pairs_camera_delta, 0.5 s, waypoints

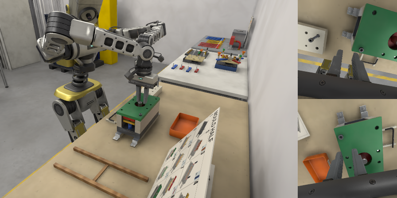R -30 2 822, -6 88 48, -90 -26 34, 21. L -31 -93 1004, -6 87 48, -39 42 -82, 22. Base. Camera 1436, 6 -88 -47

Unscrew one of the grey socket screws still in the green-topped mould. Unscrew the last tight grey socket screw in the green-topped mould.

R: position x=-3 y=+16 z=-25 rotation rx=-0.3 ry=+2.3 rz=+1.4 | L: position x=-13 y=+17 z=-32 rotation rx=-2.6 ry=+30.6 rz=+16.8 grip=-1 | base forward=+0 left=+0 turn_left=+0.0
